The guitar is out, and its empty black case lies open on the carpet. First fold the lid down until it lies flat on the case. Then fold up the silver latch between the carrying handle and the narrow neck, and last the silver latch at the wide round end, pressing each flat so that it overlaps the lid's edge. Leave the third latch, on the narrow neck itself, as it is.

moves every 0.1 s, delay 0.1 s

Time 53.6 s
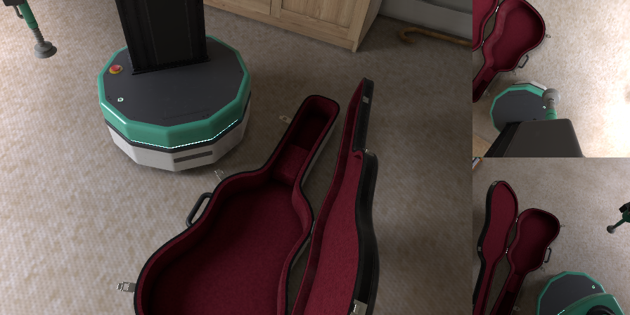C554 R405623406500600499404500471040e436517469

hold
R500501500
R500506500e500506500
R500512500e500513500
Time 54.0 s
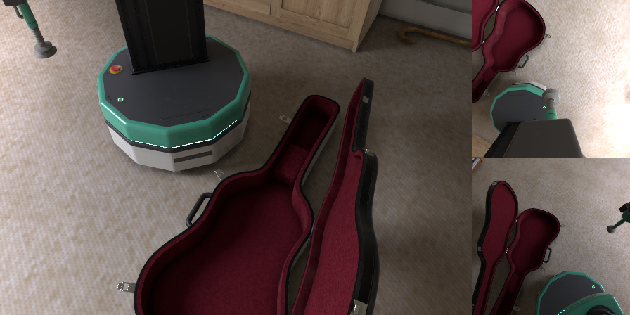C554 R405623406500600499404500471040e436517469

R500517500e500518501
R500521500e500520500
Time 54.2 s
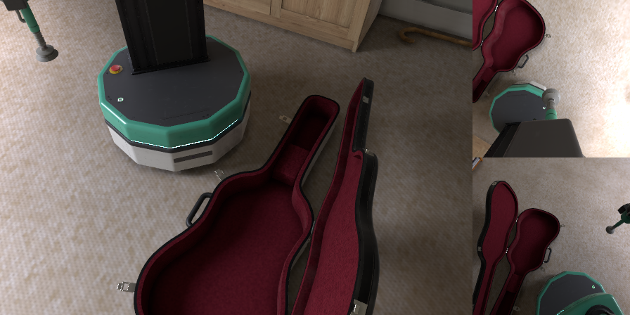C554 R405626406500600499404500471040e436520469

R500526500e499522498
R500525500e499522498
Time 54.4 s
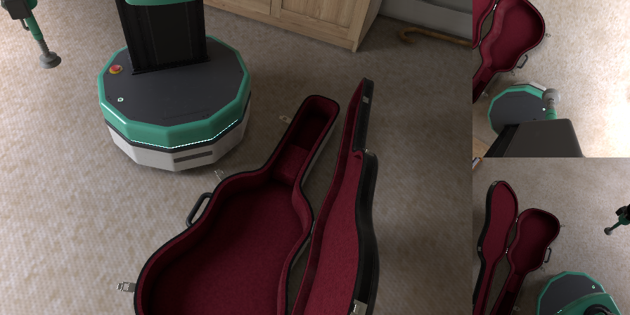C554 R405630406500600499404500471040e436524469

R500521501e500521500
R500519501e500520501
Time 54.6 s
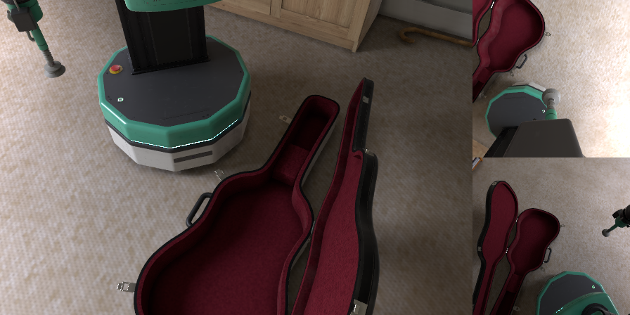C554 R405636406500600499404500471040e435529469

R500520500e500520500
R499519500e500520500
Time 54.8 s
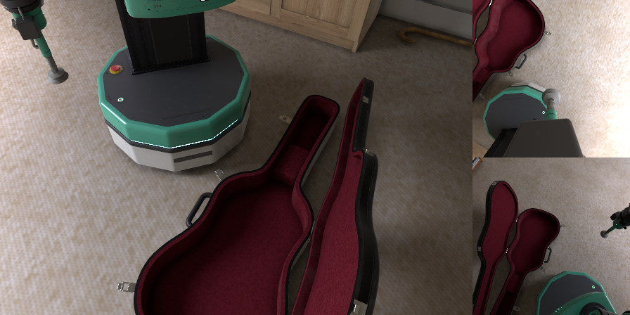C554 R405641406500600499404500471040e436534469

R500519500e500520500
R500520500e500520500
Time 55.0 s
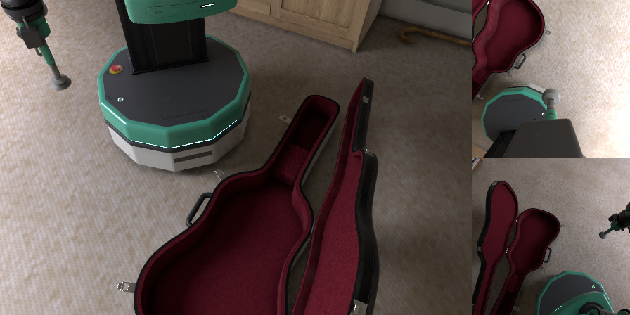C554 R405645406500600499404500471040e435538469

R500520500e500520500
R500520501e500520500
